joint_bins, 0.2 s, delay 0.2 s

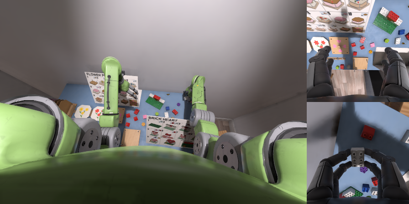R joints 7 11 31 40 150 98 -60, 548 -257 835, 0 0 -100, -93 -38 0, 27, tips 18 -21 146, 18 21 146, -18 21 146, -18 -22 146. L joints 5 -47 95 66 63 -152 148, 401 225 1073, 0 0 -100, 0 -100 0, 126, tips 18 74 147, 18 -74 147, -18 -74 147, -18 74 147. Torso joints 847. Base. Camera 94 6 1671, 41 4 -91, 11 -99 0

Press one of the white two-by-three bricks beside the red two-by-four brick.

108 117 135 142 121 142 174 24 128 128 128 128 128 128 128 128 128 128 128 128 128 128 128 128 128 128 128 255 128 128 128 128 128 128 128 128 128 128 128 128 128 128 128 128
